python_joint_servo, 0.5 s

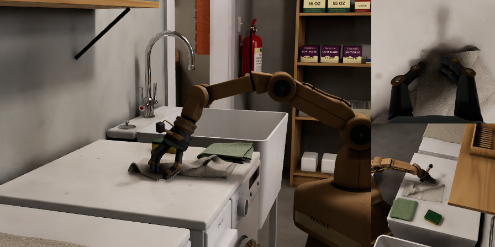R joints 33 53 53 7 57 11, 523 -225 18, 53 0 -85, 29 -94 18, 27, tips 0 -21 122, 10 21 123, -10 21 123. Torso joints 335. Camera 1028 967 415, -43 -88 -20, -90 44 -1
arm.servo_j([0.579, 0.921, 0.924, 0.120, 1.003, 0.184])
arm.gripper.move(0.027)
arm.move_thumb(0.000, -0.021, 0.122)
arm.move_index(0.010, 0.021, 0.123)
arm.move_middle(-0.010, 0.021, 0.123)
torso.move(0.335)

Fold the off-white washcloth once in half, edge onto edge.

arm.servo_j([0.588, 0.957, 0.861, 0.102, 1.037, 0.178])
arm.gripper.move(0.013)
arm.move_thumb(0.000, -0.015, 0.122)
arm.move_index(0.010, 0.012, 0.123)
arm.move_middle(-0.010, 0.013, 0.123)
